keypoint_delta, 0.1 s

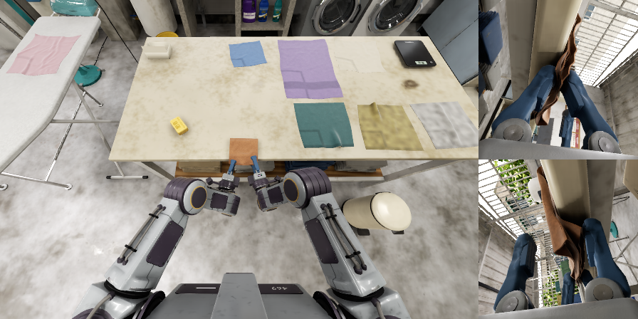R 63 654 242, -25 7 97, 0 100 -8, 48. L -26 659 237, 24 6 97, 1 -100 6, 3. Base. Head 0 69. Camera 1481, 0 93 36, 100 0 0

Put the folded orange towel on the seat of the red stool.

R500497499500512499500488501 L500500500500504500500495500 B500500500
